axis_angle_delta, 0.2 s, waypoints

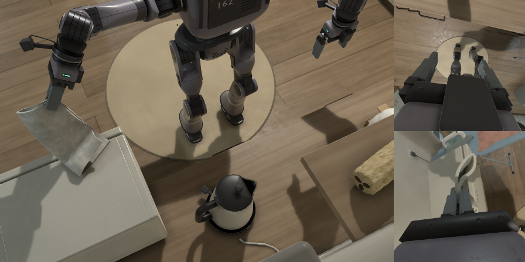R 403 -673 1350, 30 -64 -71, -93 -2 -37, 9. L 458 184 1166, 0 0 -100, 0 -100 0, 94. Camera 979 -523 2121, -41 17 -90, 42 91 -2

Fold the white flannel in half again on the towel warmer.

right position: -2.7 -0.5 0.7; rotation: -0.24 0.96 -0.17 5.8; gripper: 0.6
left position: 0.0 0.0 0.0
